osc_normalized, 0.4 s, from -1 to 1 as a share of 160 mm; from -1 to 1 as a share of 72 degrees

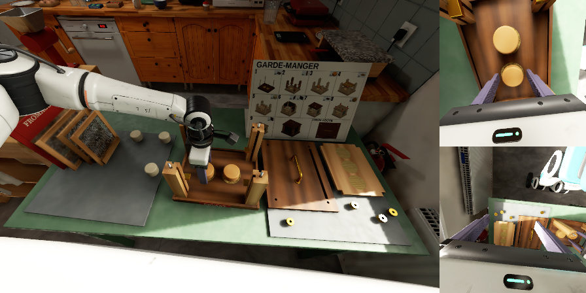R 260 -404 339, 0 0 -100, 0 100 0, 128. L 420 84 41, 0 0 -100, -100 1 0, 76. Base. Head 6 53. Camera 144 7 546, 60 6 -80, 10 -99 0

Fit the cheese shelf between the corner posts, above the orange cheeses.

[0.000, 0.000, 0.000, 0.000, 0.000, 0.000, -1.00, 0.004, 0.007, 0.311, 0.000, 0.000, 0.000, -0.19, 0.000, 0.000, 0.000, 0.000, 0.000]
